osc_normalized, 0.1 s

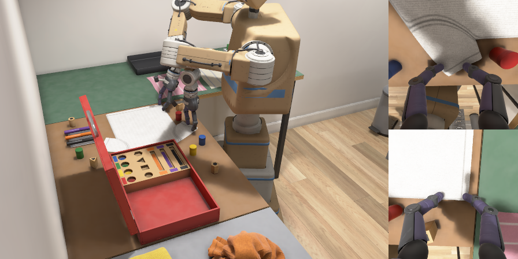R 391 -169 17, 34 16 -93, 42 -91 0, 38, tips 0 -28 146, 0 27 147. L 249 0 17, 0 0 -100, 42 -91 0, 37, tips 0 27 146, 0 -27 147. Base. Camera 209 1382 905, 1 -83 -55, -100 -3 1

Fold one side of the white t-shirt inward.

[0.000, 0.000, 0.000, 0.000, 0.000, 0.000, 0.40, 0.000, 0.000, 0.000, 0.000, 0.000, 0.000, -0.005, 0.000, -0.002, 0.000, 0.000, 0.000, 0.40, 0.000, 0.000, 0.000, 0.000, 0.000, 0.000, 0.000, 0.000, 0.000]
